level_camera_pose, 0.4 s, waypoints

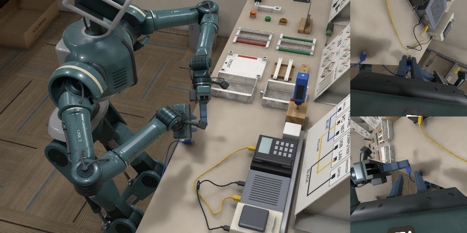R 56 1111 1338, 39 64 66, 4 71 -71, 30. L 95 1137 1376, 4 71 -71, 4 -71 -70, 12. Base. Camera 1293, 0 63 78, 100 0 0
R514778585539564566504571429030 L524784594504571429504429430012 B500500500

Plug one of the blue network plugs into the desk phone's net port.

R515779585539564566504571429030 L524784594504571429504429430000
